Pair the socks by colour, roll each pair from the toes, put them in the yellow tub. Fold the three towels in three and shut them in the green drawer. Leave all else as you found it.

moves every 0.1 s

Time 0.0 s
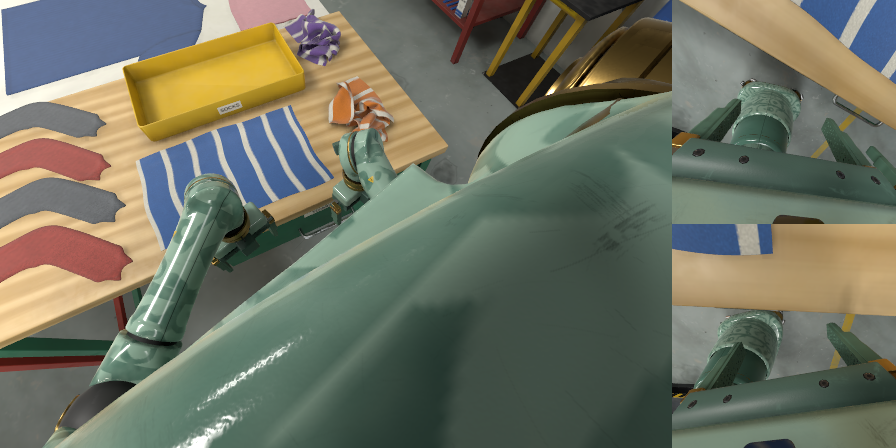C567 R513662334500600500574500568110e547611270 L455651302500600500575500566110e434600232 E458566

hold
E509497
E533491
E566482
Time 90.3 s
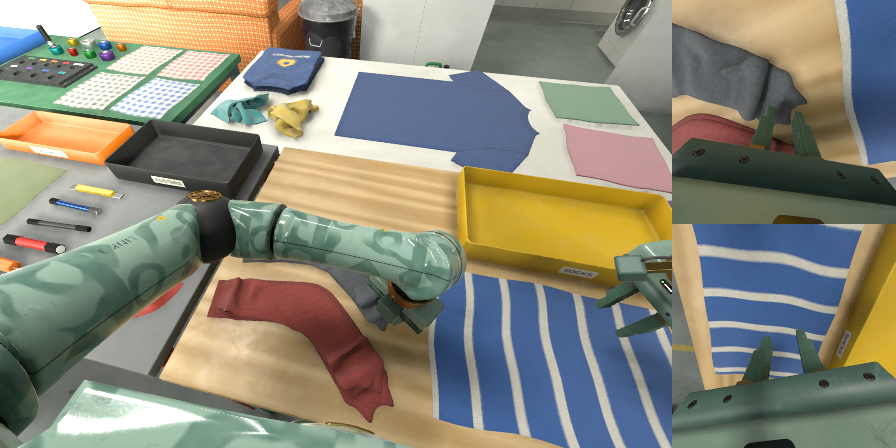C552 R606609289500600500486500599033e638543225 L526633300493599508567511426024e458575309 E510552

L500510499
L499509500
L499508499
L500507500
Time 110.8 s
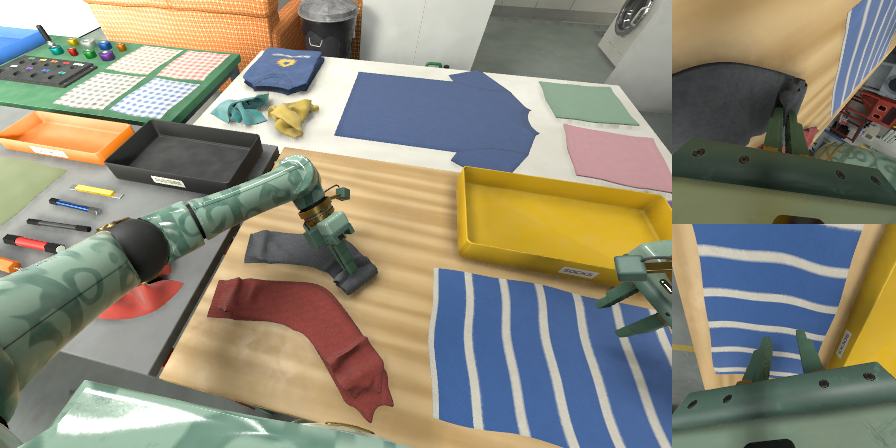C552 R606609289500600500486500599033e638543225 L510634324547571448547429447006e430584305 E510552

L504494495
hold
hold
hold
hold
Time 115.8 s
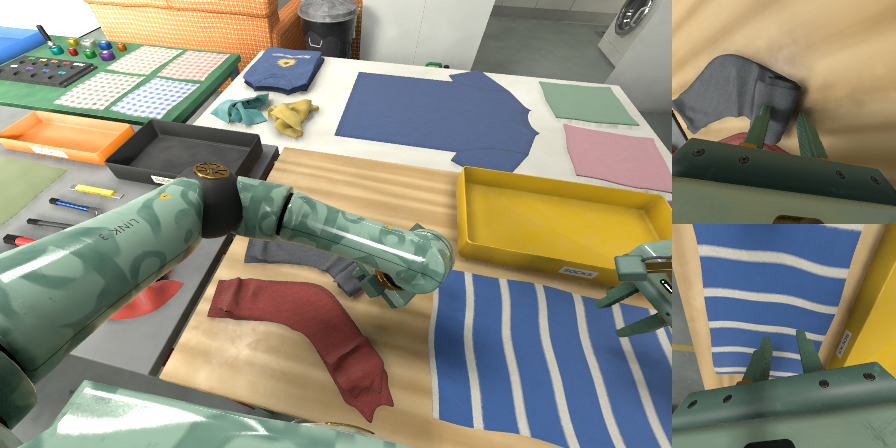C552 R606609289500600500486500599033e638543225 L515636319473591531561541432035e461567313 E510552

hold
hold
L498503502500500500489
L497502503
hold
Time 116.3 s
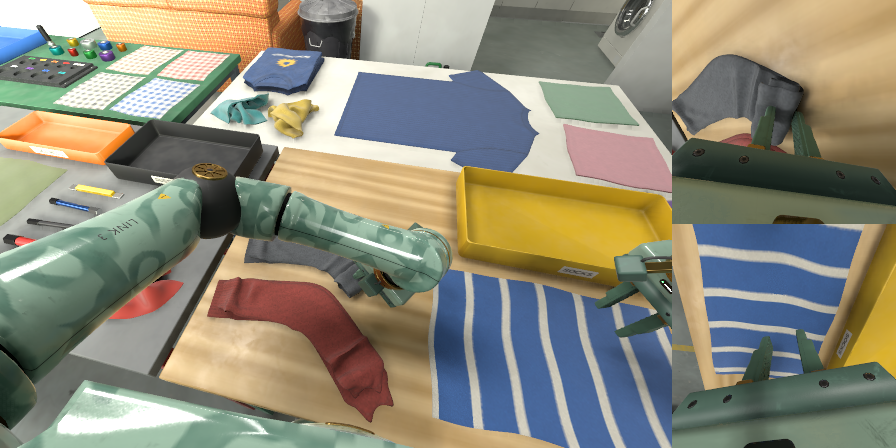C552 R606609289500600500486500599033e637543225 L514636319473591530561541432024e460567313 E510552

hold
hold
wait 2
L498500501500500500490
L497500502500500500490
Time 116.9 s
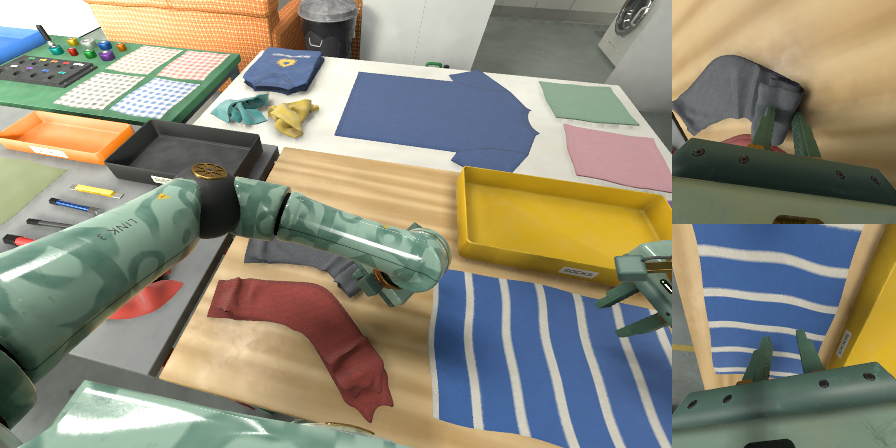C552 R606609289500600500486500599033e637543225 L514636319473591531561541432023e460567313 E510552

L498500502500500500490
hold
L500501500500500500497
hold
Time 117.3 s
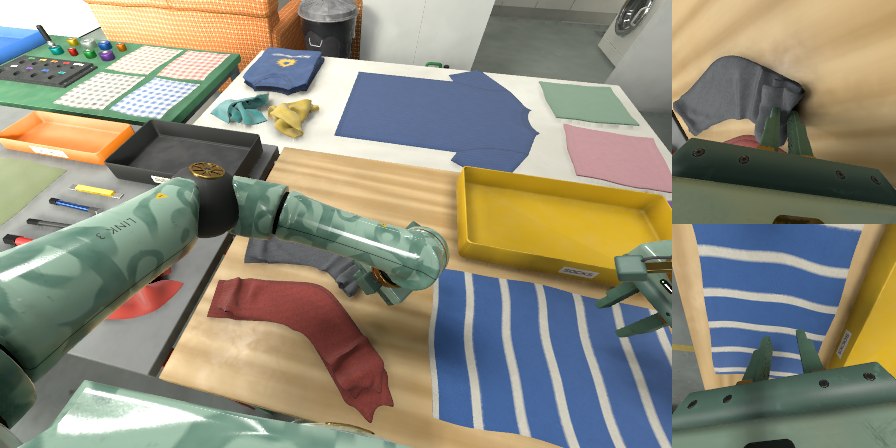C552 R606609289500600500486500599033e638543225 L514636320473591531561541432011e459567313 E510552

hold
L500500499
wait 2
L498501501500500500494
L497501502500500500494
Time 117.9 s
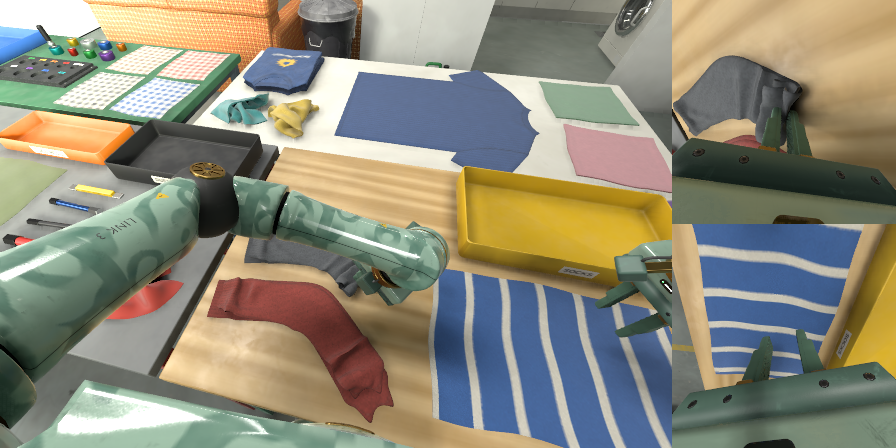C552 R606609289500600500486500599033e638543225 L514636320472591531561541432007e459567313 E510552

hold
hold
hold
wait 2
L499498500497500498500
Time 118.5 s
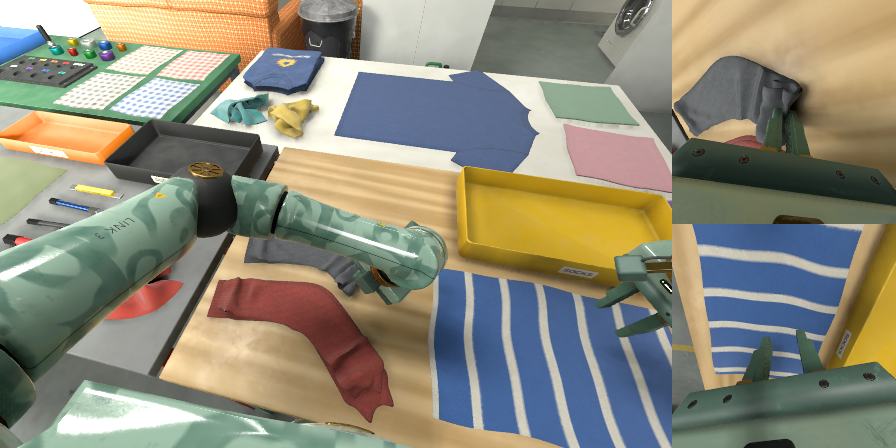C552 R606609289500600500486500599033e637543225 L513636320473591530561541432007e459567313 E510552

L498495501495499495500
L498493502494499494500
L498492502493499493500
L497492501492499492500
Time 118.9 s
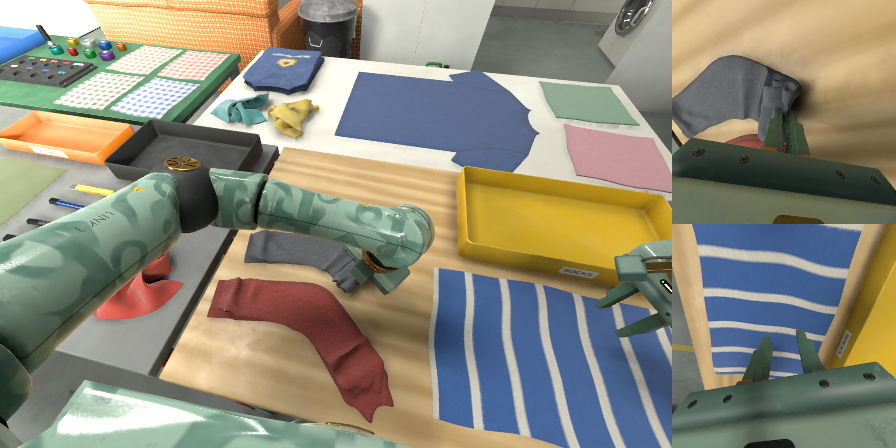C552 R606609289500600500486500599033e637543225 L512633321482596520565528430007e453566315 E510552

L497492501491499491500
L497492502491498491500
L496493503491497491500
L495493504491497491500
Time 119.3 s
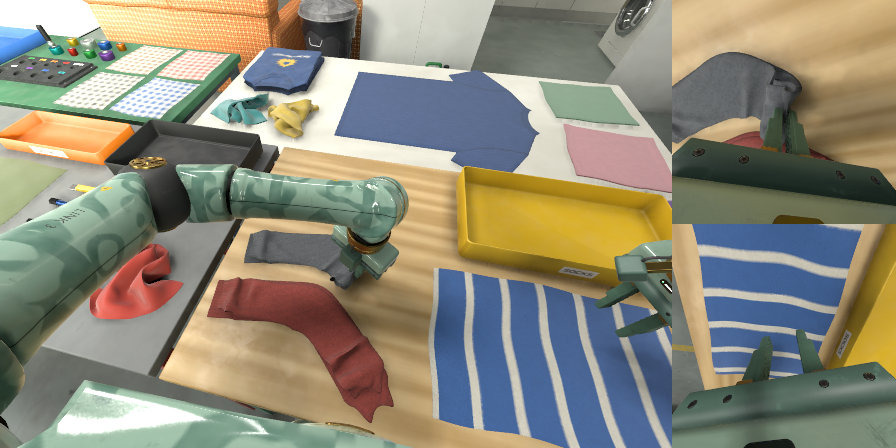C552 R606609289500600500486500599033e638543225 L511630322493599508570511429007e443567315 E510552

L494492504491496491500
L493493504491496490500
L493494505491497490500
L493495505491496490500
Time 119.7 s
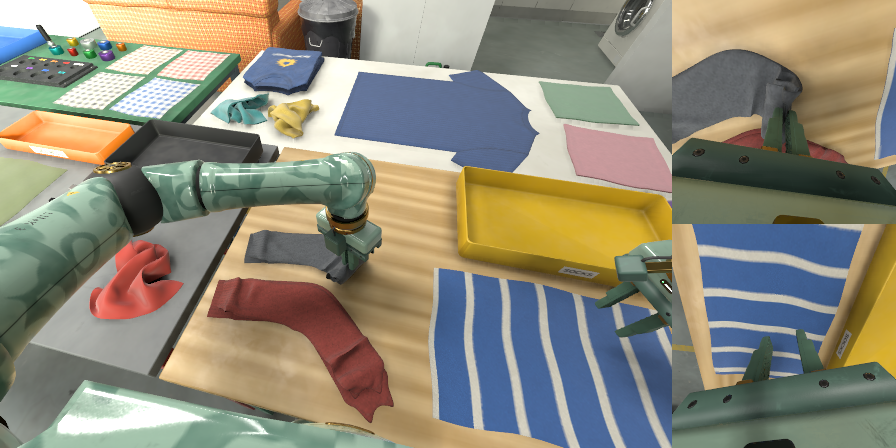C552 R606609289500600500486500599033e638543225 L508627325509599492574488434006e433568315 E510552

L493497505491496489500
L493499505492496489500
L492500505492495489500
L492500506492495489500
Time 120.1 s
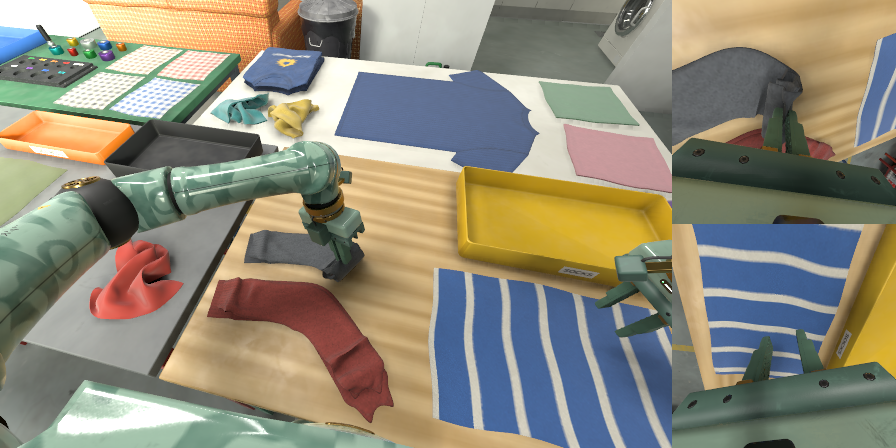C552 R606609289500600500486500599033e638543225 L505626327526595481575468442006e424571311 E510552

L492500506492495489500
L492500506492495490500
L492500505493496490500
L493501505493496490500
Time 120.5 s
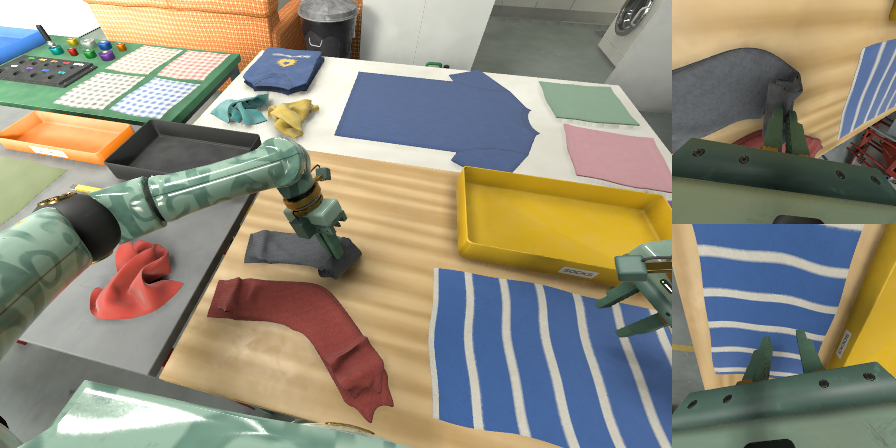C552 R606609289500600500486500599033e638543225 L502627329542586473572450452006e417574308 E510552

L493503505494496491500
L493506505495496491500
L493508504495496491500
L494509504495496491500
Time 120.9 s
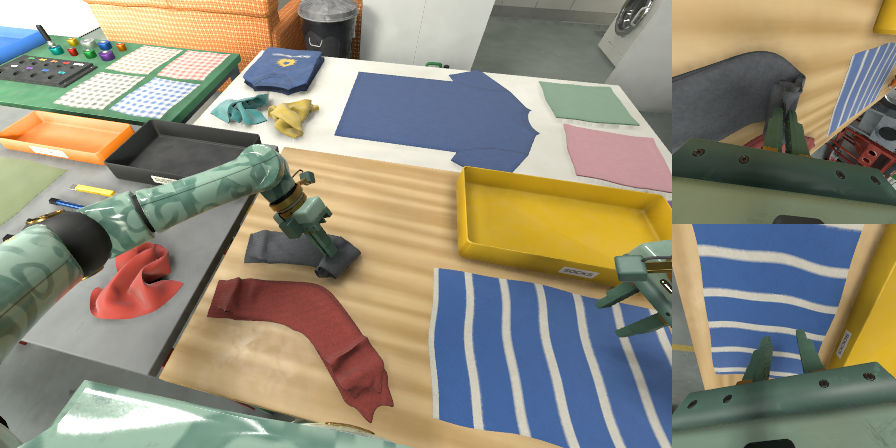C552 R606609289500600500486500599033e638543225 L499629332555577468566436461006e413578304 E510552

L494510504496496492500
L496509503497497495500
L497506502498498496500
L499503500
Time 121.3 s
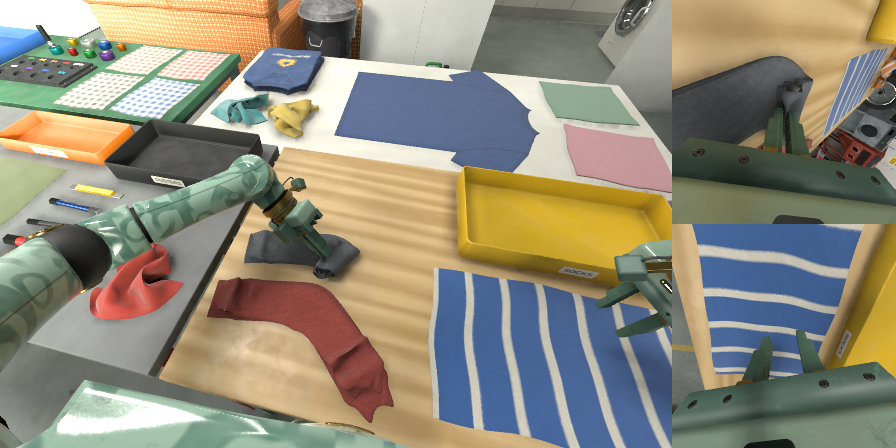C552 R606609289500600500486500599033e638543225 L497633333562571467562430466006e412582301 E510552

L499501500
hold
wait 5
L503496498499500500520
L506493497
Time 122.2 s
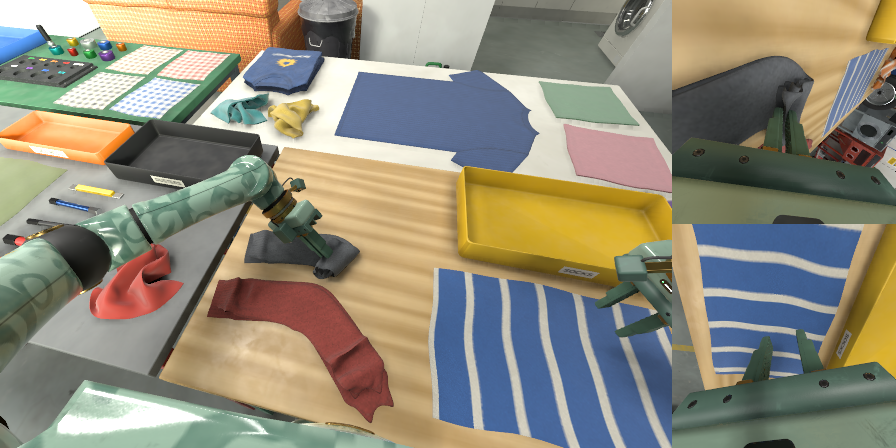C552 R606609289500600500486500599033e638543225 L497632333562571467563430466014e412582301 E510552

L505495497
hold
hold
hold
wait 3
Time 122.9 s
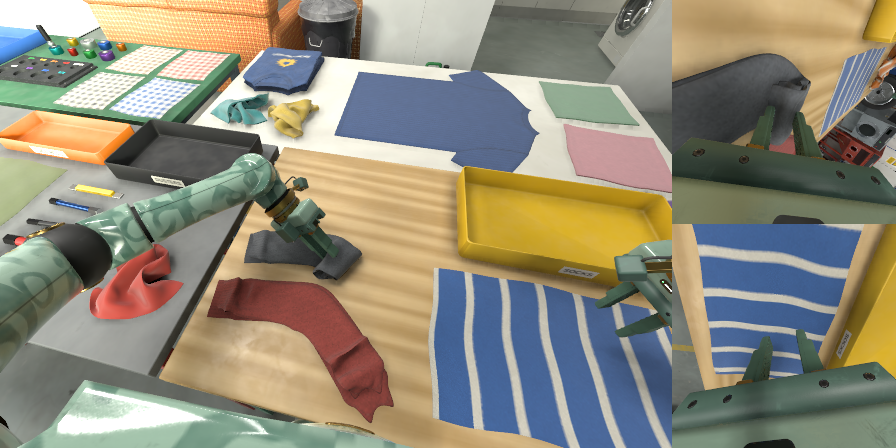C552 R606609289500600500486500599033e638543225 L499631332562571467563429467026e412582301 E510552

L494497503
L488494506
L485492507
L486490507
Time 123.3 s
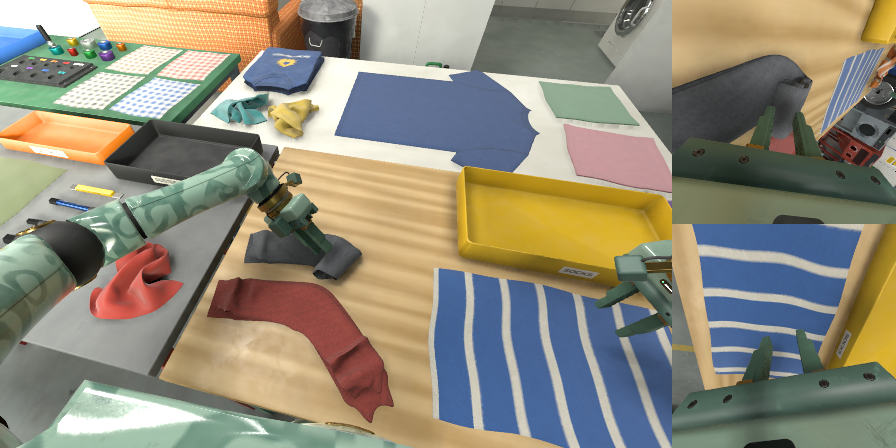C552 R606609289500600500486500599033e638543225 L494629334562571467563429467026e410580301 E510552

L491489505
L495488502501500502500
L498485501504500507500
L500484500506500511500
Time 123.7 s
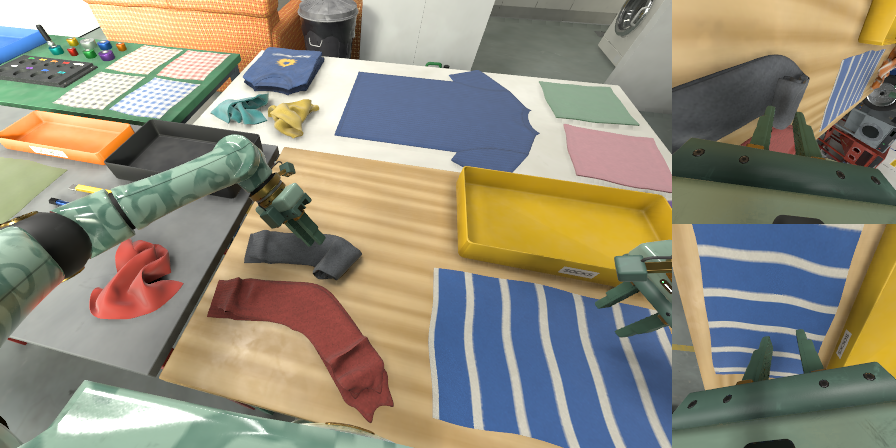C552 R606609289500600500486500599033e638543225 L492624336559575469566433465026e407576302 E510552

L502485499507500514500
L502488498507500515500
L503493498507500514500
L504498498507500513500
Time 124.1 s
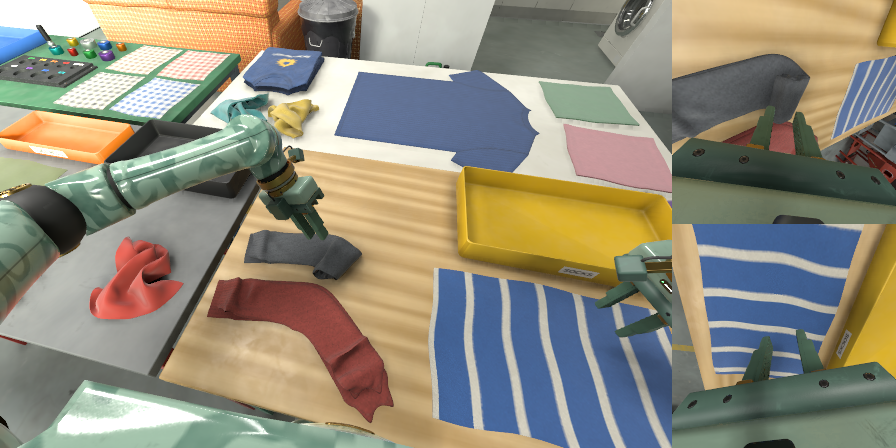C552 R606609289500600500486500599033e638543225 L492619336541589479578454459026e409569307 E510552

L505501497507500513500
L506501496507500514500
L507501496507501514500
L507501496507500514500e522494510
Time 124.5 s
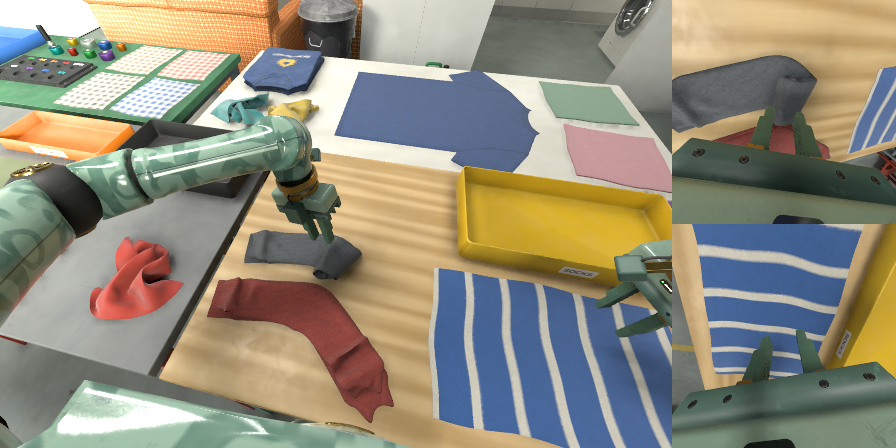C552 R606609289500600500486500599033e638543225 L495620334522597489585475454026e416565312 E510552

L508501495507500514500
L508500495507500513500
L508500496507500513500
L508500496506500513500
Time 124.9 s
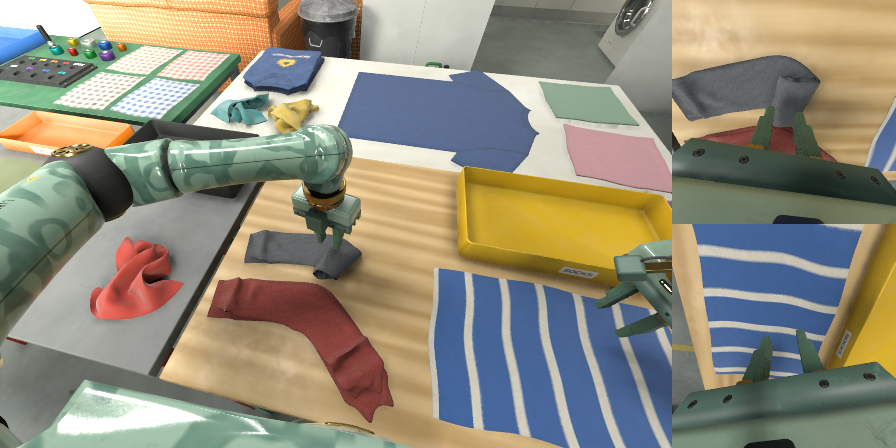C552 R606609289500600500486500599033e638543225 L499620332501600500588499453026e427562316 E510552

L508500496506500512500
L507500495506500510500
L506500495504500509500
L506499496503501508500
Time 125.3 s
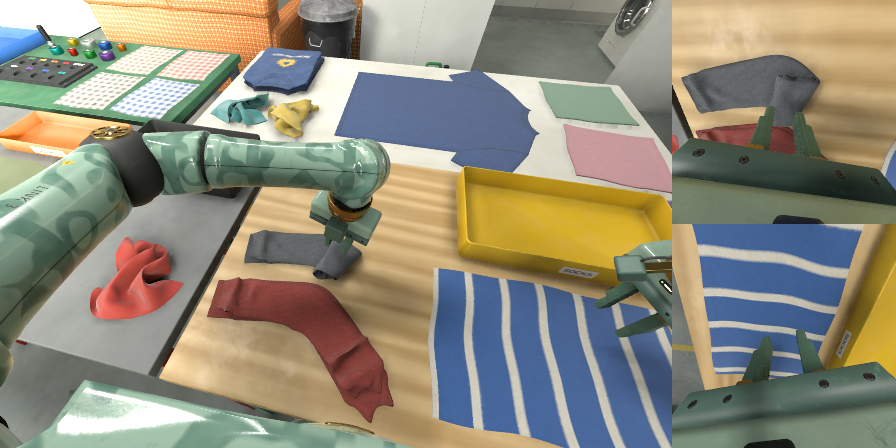C552 R606609289500600500486500599033e638543225 L502620331485599508587517454026e438558319 E510552

L506499497503501506500
L504499498503500504500
hold
hold
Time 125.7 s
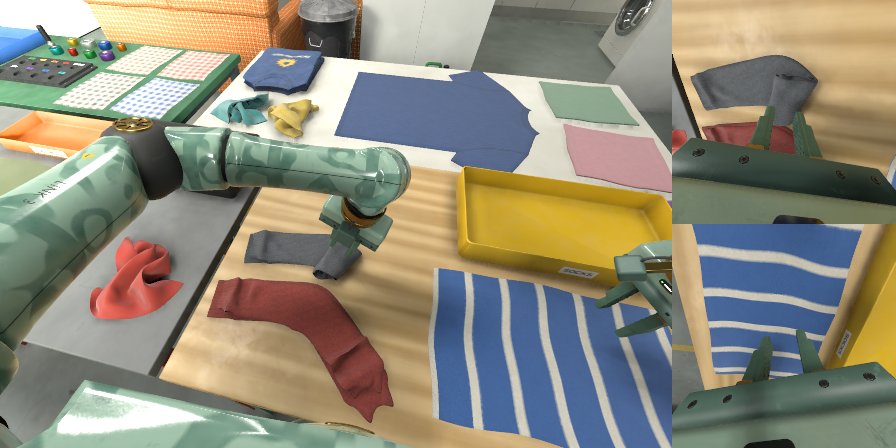C552 R606609289500600500486500599033e637543225 L503620330479597512585525454026e443556319 E510552

hold
L503504499502502503514
L505509498504503507500
L506512497505504509500
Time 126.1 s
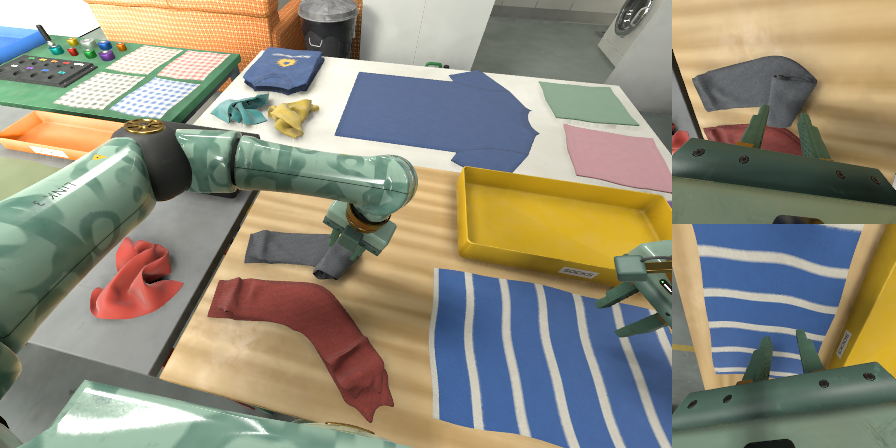C552 R606609289500600500486500599033e638543225 L505622329474595515583530453040e448556319 E510552

L506513497505504509500
L506513497505504508500
L504512498504503506500
L502510499502502503500
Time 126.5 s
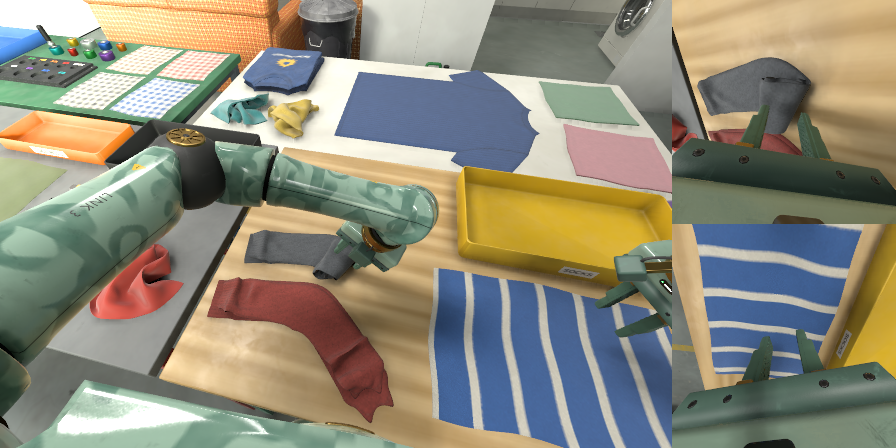C552 R606609289500600500486500599033e637543225 L507628328464590524576543451040e457558317 E510552

L500509500
L499509500
L499509500500500500500
L499509500
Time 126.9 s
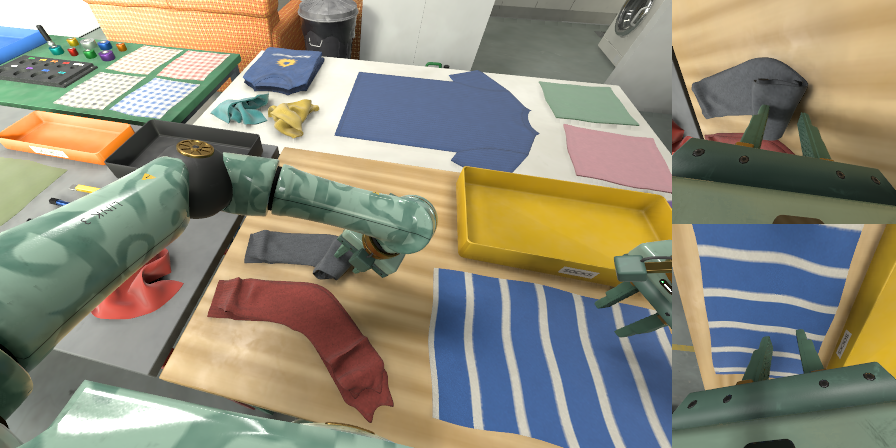C552 R606609289500600500486500599033e638543225 L507632329463590524575544451040e458561316 E510552

L499508501
L498506501
L498505500
L499504500
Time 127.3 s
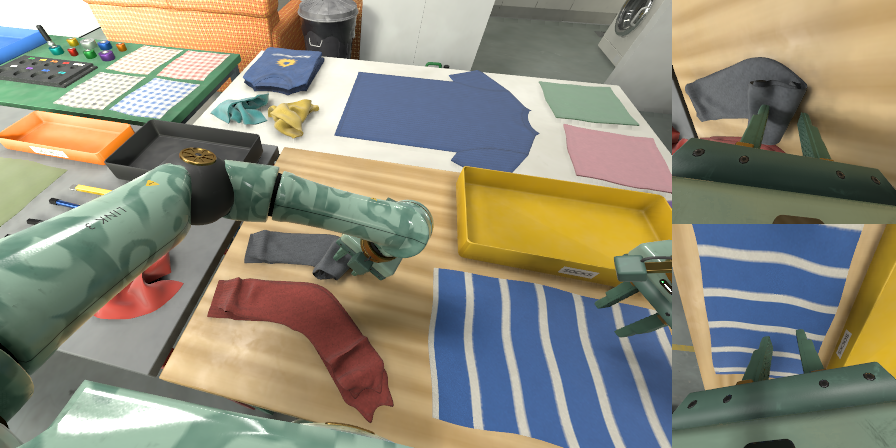C552 R606609289500600500486500599033e638543225 L506635329463590524575544451040e458563315 E510552

L499503500
hold
hold
L497503501500500500488
L496502502
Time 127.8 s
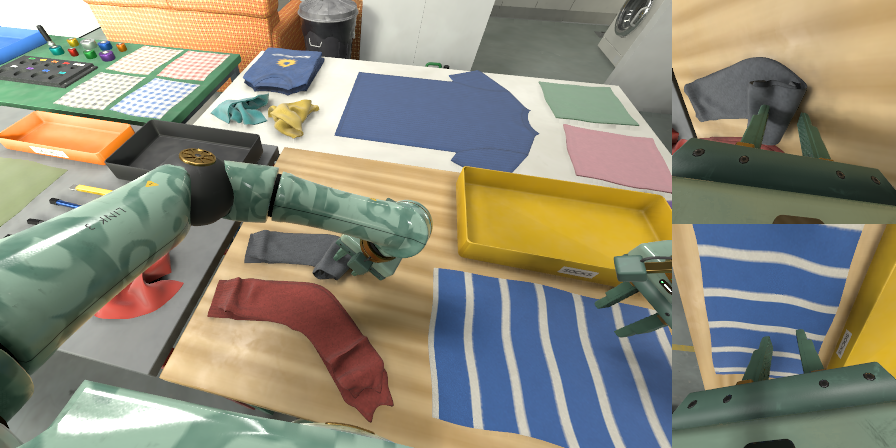C552 R606609289500600500486500599033e637543225 L506635329464590524575544451040e457563315 E510552

L496502502
L498500501
R500499499
hold
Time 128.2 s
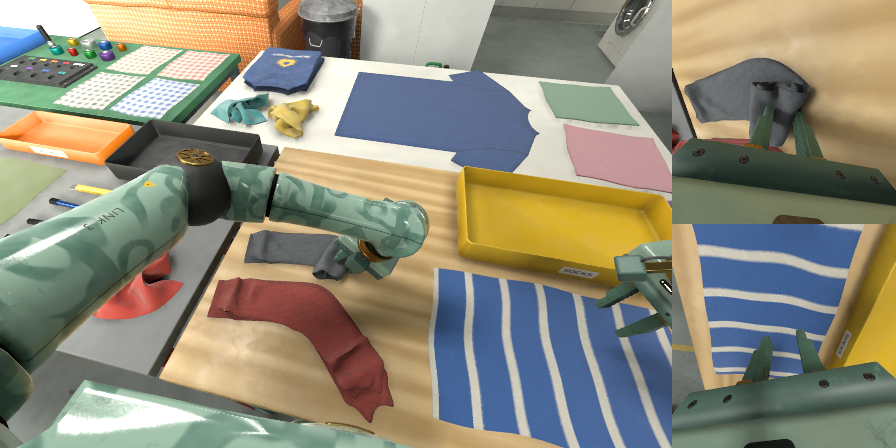C552 R606609289500600500486500599033e638543225 L505636330463590524575544451027e457564315 E510552

hold
hold
L498500501500500500490
L497500502500500500490
L498500501500500500497
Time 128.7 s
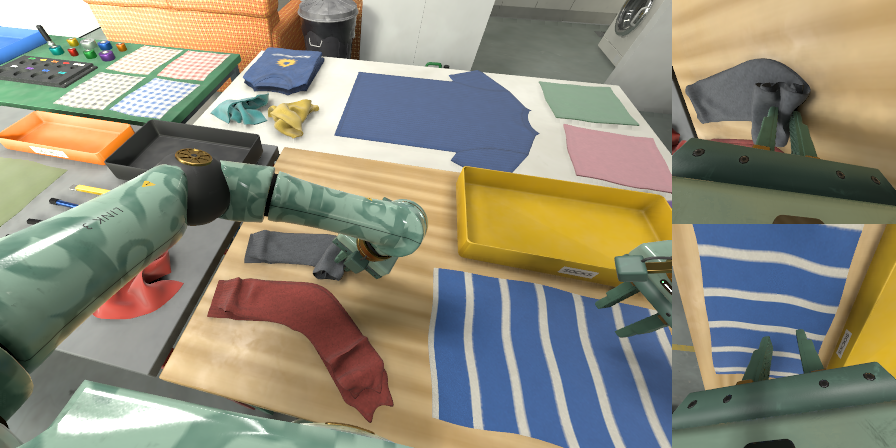C552 R606609289500600500486500599033e638543225 L505636330463590524575544451017e456564315 E510552

L499500500
hold
hold
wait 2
L498500501500500500493
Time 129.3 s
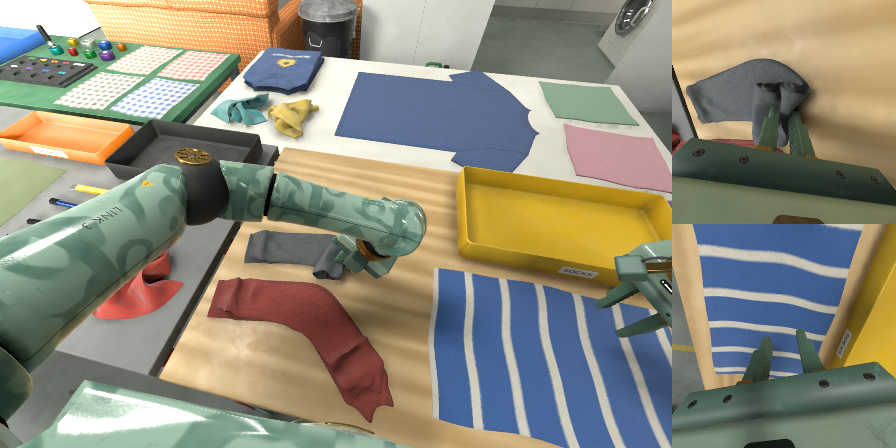C552 R606609289500600500486500599033e638543225 L505636330463590524575544451015e456564315 E510552

L496500502500500500493
hold
hold
hold
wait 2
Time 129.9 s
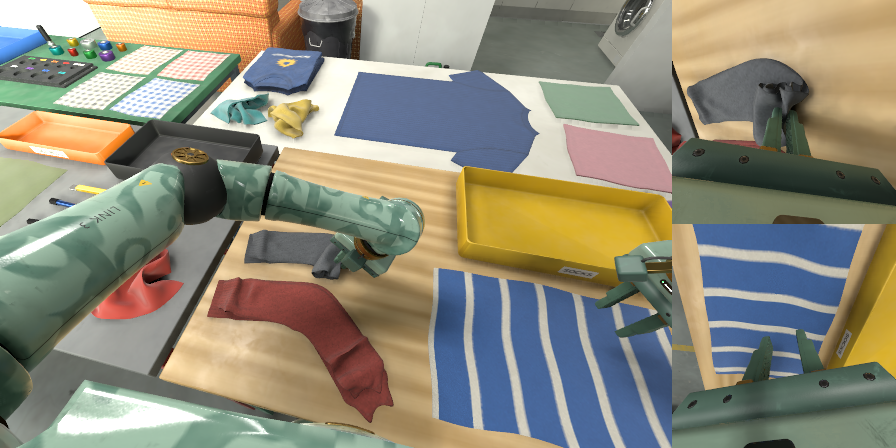C552 R606609289500600500486500599033e638543225 L504636331463590524575544451008e455563315 E510552

L499497500499499497500
L498494500497499495500
L497492501495499493500
L497491501494498491500e478501502
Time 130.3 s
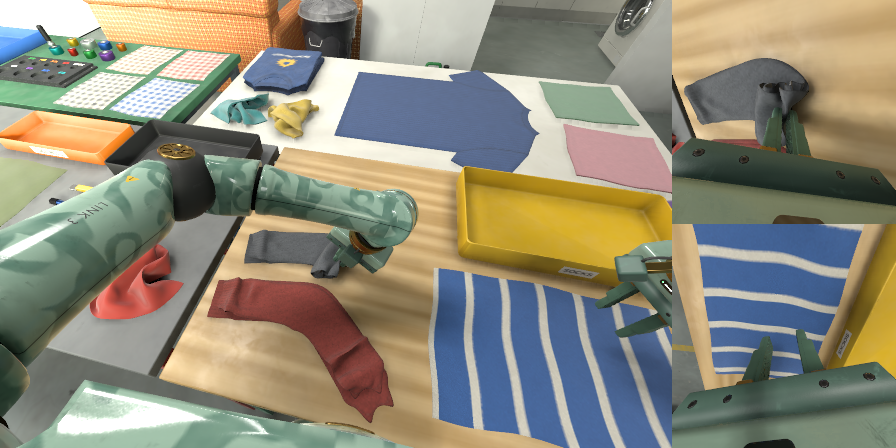C552 R606609289500600500486500599033e638543225 L503634331469593520578537450008e450562317 E510552

L497490500494498490500
L497491500494498490500
L496492501494497489500
L494492501495496489500
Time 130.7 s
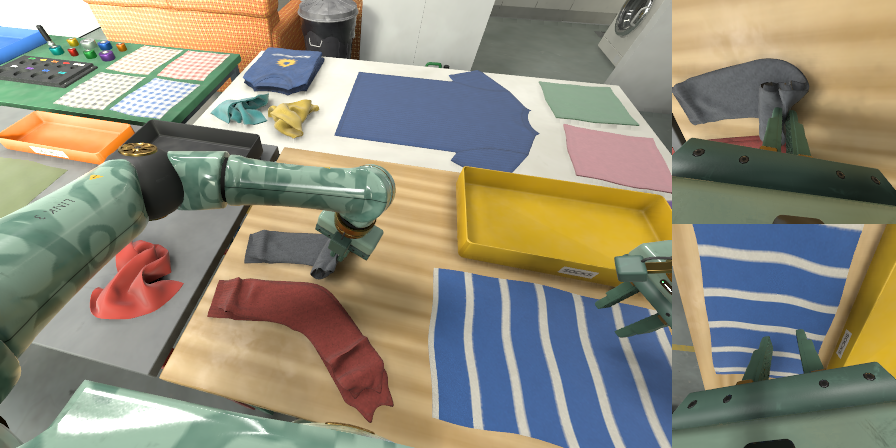C552 R606609289500600500486500599033e637543225 L502630331484598510585519451007e439563317 E510552

L493492501495496489500
L493491502494496489500
L492492502494495489500
L491493502494495488500
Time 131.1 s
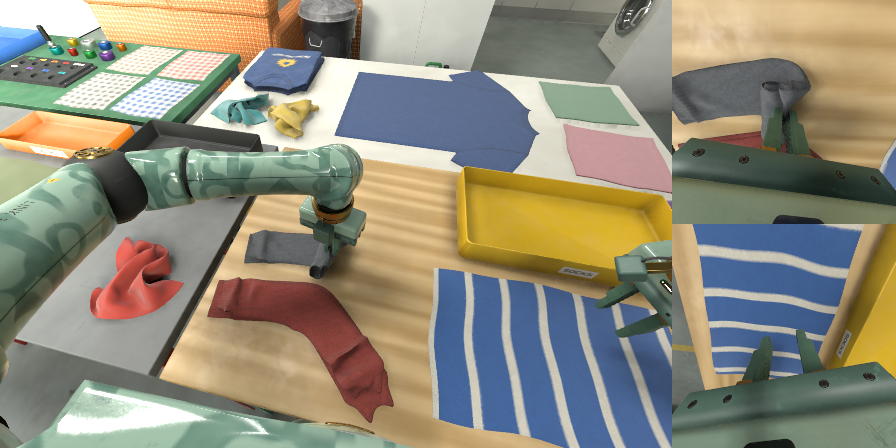C552 R606609289500600500486500599033e638543225 L499626332500600501590500456007e428564316 E510552

L490494502494495488500
L490495502495495488500
L491498501495494488500
L490499502496494488500
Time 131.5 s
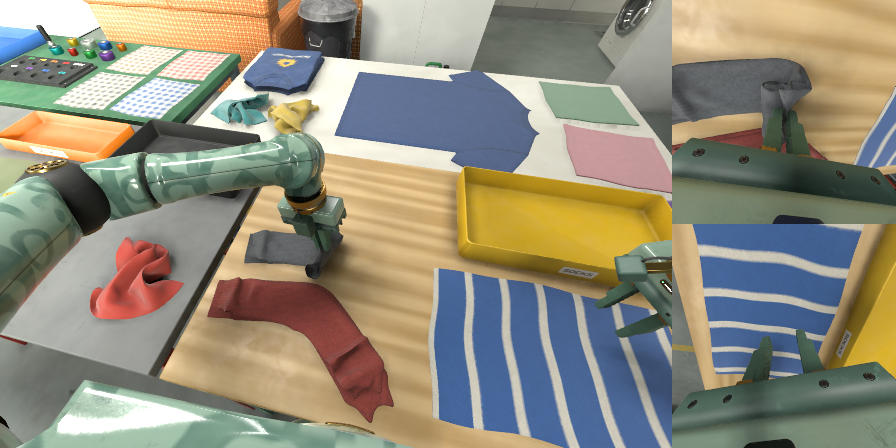C552 R606609289500600500486500599033e638543225 L495624333519598493591480464007e416566312 E510552

L489500502496494488500
L489500502496494487500
L490500503496493487500
L490500503497493488500
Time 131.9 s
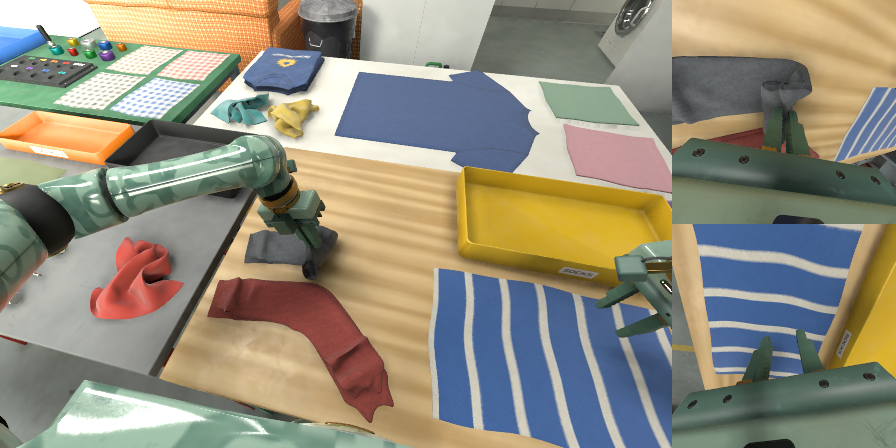C552 R606609289500600500486500599033e638543225 L490624334538592490588461475007e405569305 E510552

L490500502497494489500
L490501502497495490500
L490503502498495490500
L491505502499495490500
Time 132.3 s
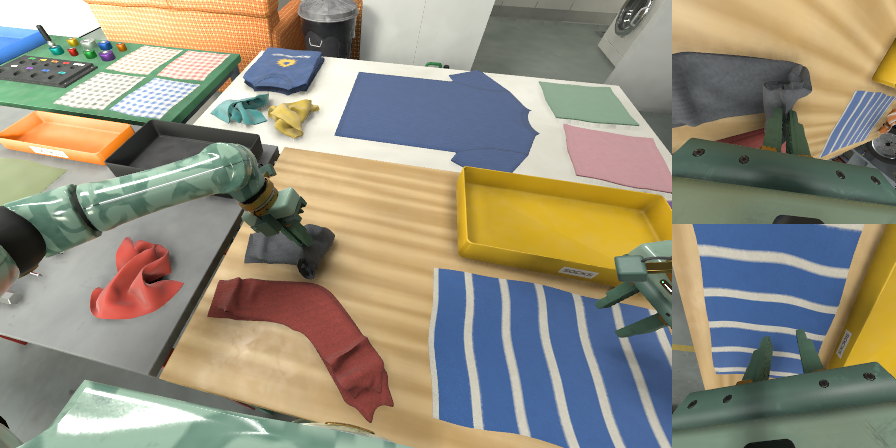C552 R606609289500600500486500599033e638543225 L486625336553584490583446484007e398571299 E510552

L491508502499494490500
L492510502499494491500
L493510501499495492500
L493510501499496492500
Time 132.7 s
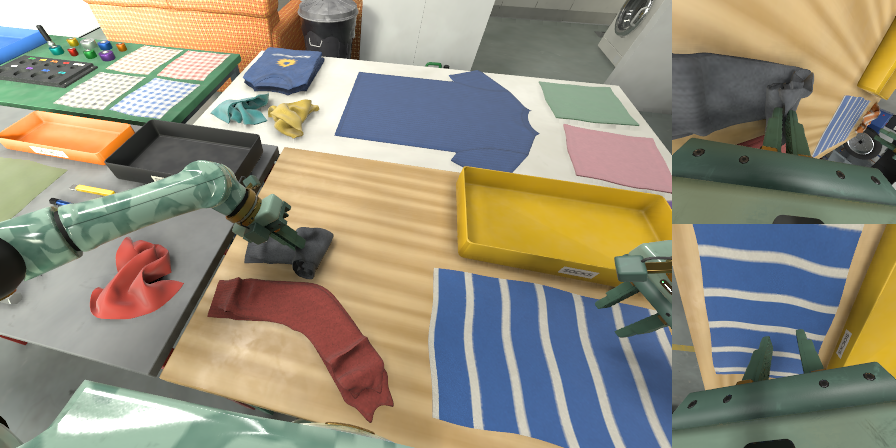C552 R606609289500600500486500599033e638543225 L482629336565576494575435492007e393575293 E510552

L494508501499497494500
L496506501500498496500
L498503501
hold
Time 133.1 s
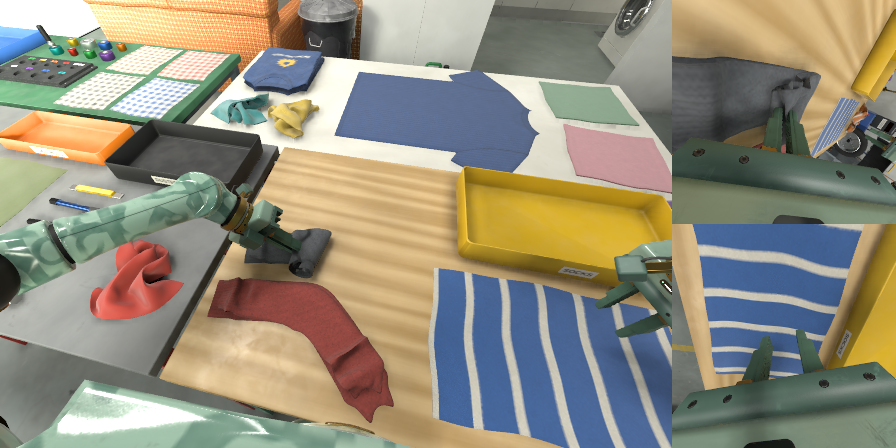C552 R606609289500600500486500599033e638543225 L480632337570571495571430495007e392577290 E510552

hold
L503497499500500500519
L506494499
L505495499
